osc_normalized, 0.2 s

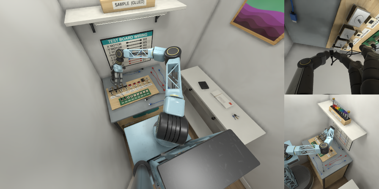R 757 205 128, -19 51 -84, -96 -27 5, 8, tips 0 -17 176, 30 94 176, 0 15 178, -30 94 176. Base. Camera 5 177 898, 50 -20 -84, -37 -93 0

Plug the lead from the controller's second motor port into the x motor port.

[-0.005, 0.017, -0.001, 0.014, 0.004, 0.000, 1.00, 0.000, 0.000, 0.000, 0.000, 0.000, 0.000, 0.000, 0.000, 0.000, 0.000, 0.000, 0.000, 0.000, 0.000, 0.000]
